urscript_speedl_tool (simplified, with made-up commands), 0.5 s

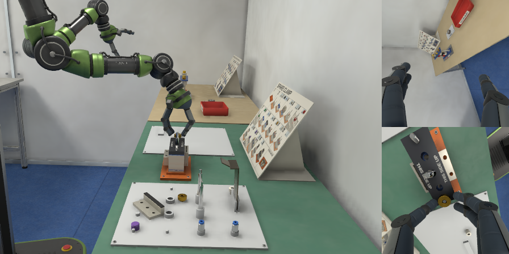R -34 364 1182, -2 100 -1, -95 -1 30, 30, tips 0 -24 145, 12 23 147, -12 23 146. L -334 112 1835, 55 50 67, -32 87 -38, 126, tips 0 75 145, 12 -74 147, -12 -74 147. Base. Camera 1282, 1 28 96, 100 -4 0

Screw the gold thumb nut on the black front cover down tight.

right: speedl(in_tool([0.001, -0.001, 0.013, 0.01, -0.01, -0.45]), a=5)
right: rq_move(195)
right: set_thumb([0.000, 0.000, 0.000])
right: set_index([0.000, 0.000, 0.000])
right: set_middle([0.000, 0.000, 0.000])
left: speedl(in_tool([0.001, 0.000, 0.000, 0.00, 0.00, 0.00]), a=5)
left: rq_move(0)
left: set_thumb([0.000, 0.000, 0.000])
left: set_index([0.000, 0.000, 0.000])
left: set_middle([0.000, 0.000, 0.000])
set_base([0.000, 0.000, 0.000])
